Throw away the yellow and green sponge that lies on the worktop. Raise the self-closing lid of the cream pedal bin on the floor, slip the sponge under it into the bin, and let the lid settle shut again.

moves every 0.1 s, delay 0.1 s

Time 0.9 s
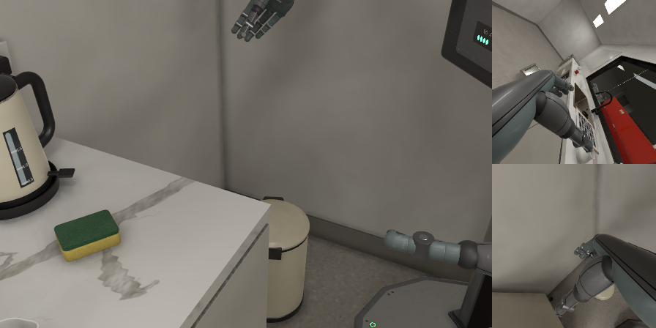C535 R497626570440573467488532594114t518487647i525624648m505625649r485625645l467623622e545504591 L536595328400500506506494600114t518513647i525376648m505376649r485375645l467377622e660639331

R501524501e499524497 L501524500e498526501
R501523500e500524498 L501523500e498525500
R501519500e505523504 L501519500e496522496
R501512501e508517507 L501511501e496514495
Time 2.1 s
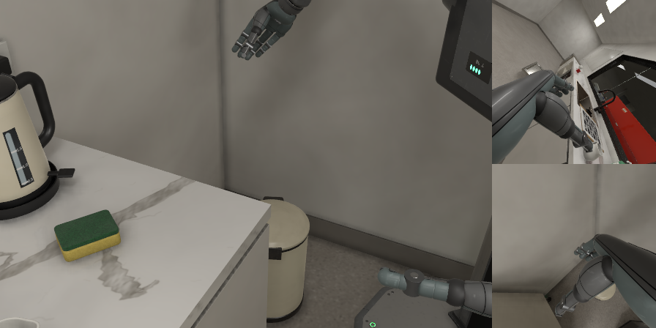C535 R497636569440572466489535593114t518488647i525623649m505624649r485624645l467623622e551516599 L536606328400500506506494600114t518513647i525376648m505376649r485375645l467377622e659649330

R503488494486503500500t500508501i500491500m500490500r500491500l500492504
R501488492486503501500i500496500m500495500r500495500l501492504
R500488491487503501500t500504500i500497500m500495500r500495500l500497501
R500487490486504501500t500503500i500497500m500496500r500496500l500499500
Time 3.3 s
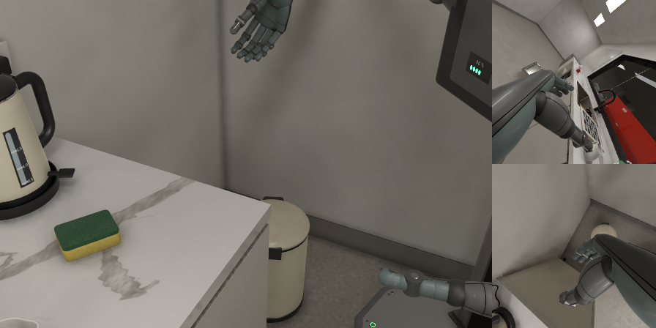C535 R494623553435549442505579561086t518505649i525609649m505609649r485611645l467613627e570568637 L536605328400500506506494600114t518513647i525376648m505376649r485375645l467377622e659649329

R497497487493501498500
R497497487494502498500
R497498487493502498500
R497498488493502497500
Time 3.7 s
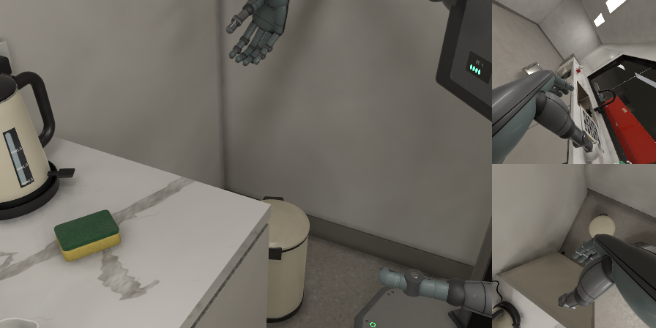C535 R493622548435547440509583555092t518501648i525610649m505611649r485611645l467613627e565581636 L537605328400500506506494600114t518513647i525376648m505376649r485375645l467377622e659649330

R497498488493501497500
R496498483492502495500
R492498475490503493500
R489500468487504490500
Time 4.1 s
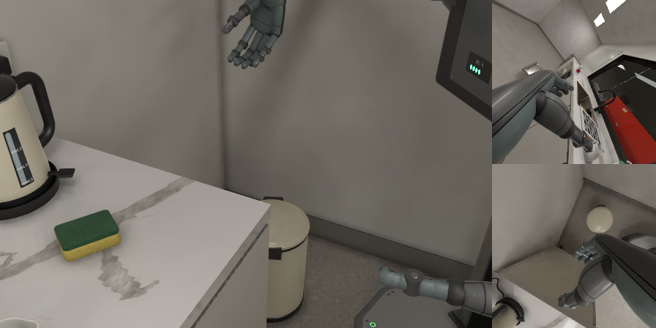C535 R491621543436544437515587547092t518501648i525610649m505611649r485611645l467613627e559594632 L537605328400500506506494600114t518513647i525376648m505376649r485375645l467377622e659649330

R488501464486504489500
R487501461486505487500
R485502458486506485500
R483503454485507483500
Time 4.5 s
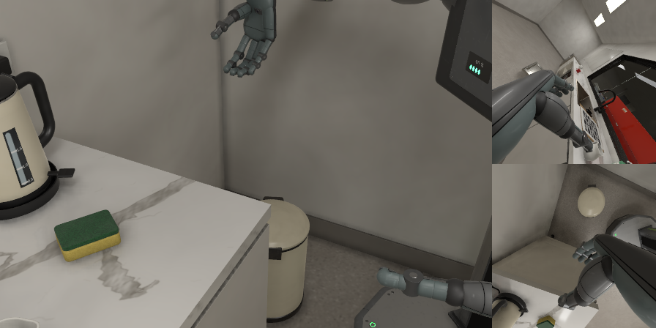C535 R486622530439543433530590530092t518501648i525610649m505611649r485611645l467613627e544615616 L536605328400500506506494600114t518513647i525376648m505376649r485375645l467377622e659649330

R480504451485508482500
R477505447484511480500
R474506443484513477500
R470507437484517475500
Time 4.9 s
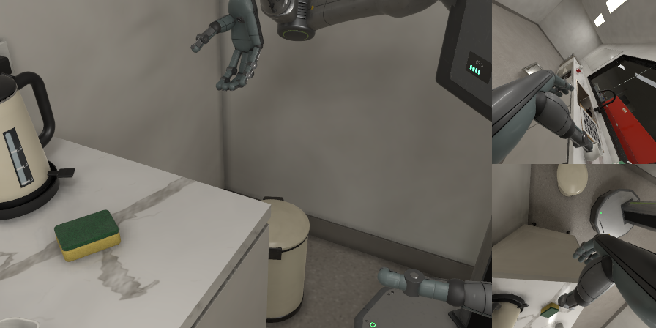C535 R479624513442544431553584509092t518501648i525610649m505611649r485611645l467613627e530631591 L536606328400500506506494600114t518513647i525376648m505376649r485375645l467377622e659649330

R467507433485519473500
R465506430487521472500
R465506430488522471500
R466505429490524471500
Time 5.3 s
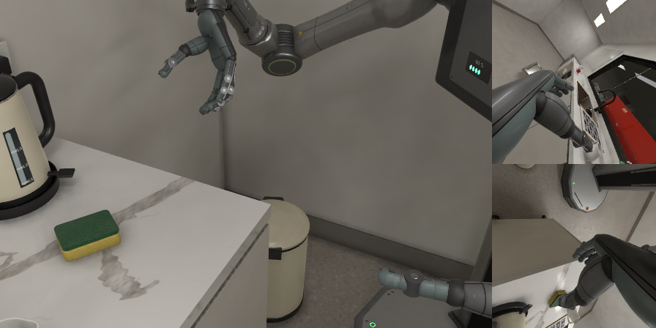C535 R466627489443551436577561481092t518501648i525610649m505611649r485611645l467613627e520637560 L536606328400500506506494600114t518513647i525376648m505376649r485375645l467377622e659649330

R467506429491525472500
R468505428493526473500
R469505428495527473500
R470504427497528474500
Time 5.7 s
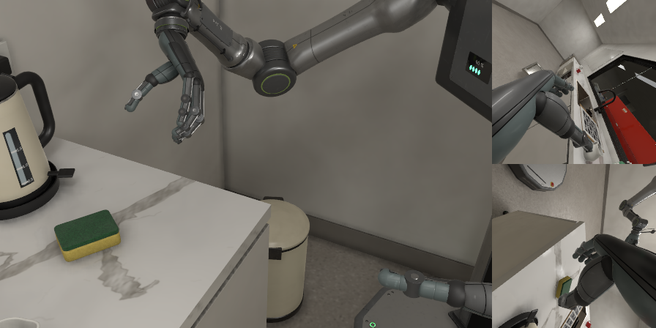C535 R454630463446566447583528452092t518501648i525610649m505611649r485611645l467613627e514633533 L536606328400500506506494600114t518513647i525376648m505376649r485375645l467377622e659649330

R472504427498528475500
R477504430499527478500
R481504437501526481500
R485503448501523485500
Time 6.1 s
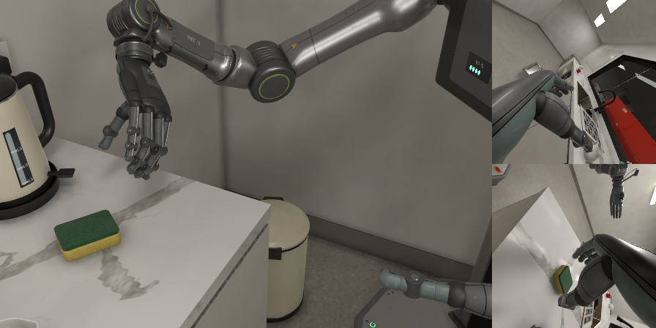C535 R445633437455581462568503426092t518501648i525610649m505611649r485611645l467613627e512622511 L536606328400500506506494600114t518513647i525376648m505376649r485375645l467377622e659649330

R488502460501518489500
R493501477501512494500
hold
hold
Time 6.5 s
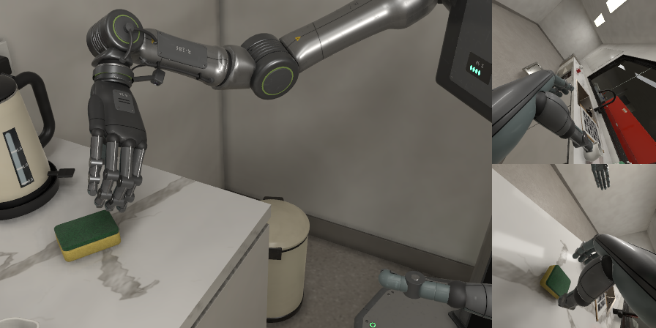C535 R442634424461588473552497415092t518501648i525610649m505611649r485611645l467613627e512615501 L537606328400500506506494600114t518513647i525376648m505376649r485375645l467377622e659649330

hold
hold
hold
hold
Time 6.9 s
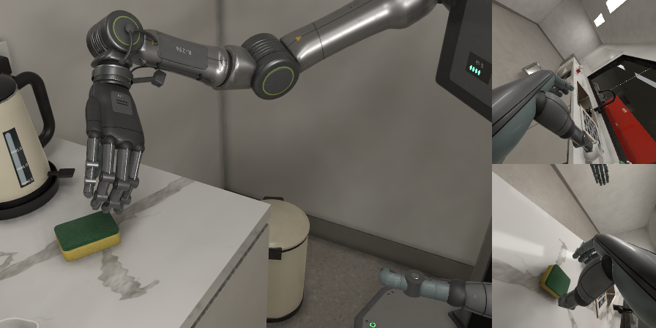C535 R442634424460588473551497414092t518501648i525610649m505611649r485611645l467613627e512616501 L537606328400500506506494600114t518513647i525376648m505376649r485375645l467377622e660649329

R500498503
hold
R500498503
R501498502
hold
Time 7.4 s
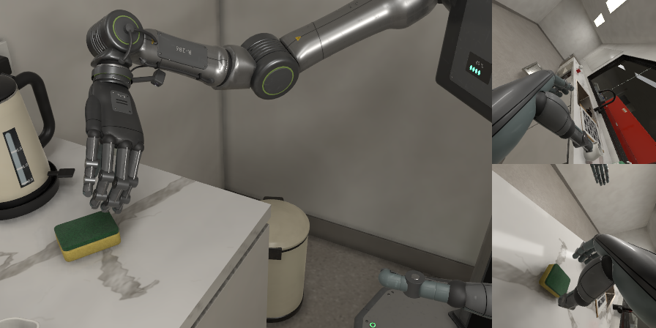C535 R442634424460588473551497414092t518501648i525610649m505611649r485611645l467613627e511615502 L537606328400500506506494600114t518513647i525376648m505376649r485375645l467377622e660649329

hold
hold
R499507499t500503500i500497500m500496500r500497500l500495502
R497515496t500504500i500496500m500495500r500495500
R494525493499500500500t500504500i500496500m500495500r500495500l500496502
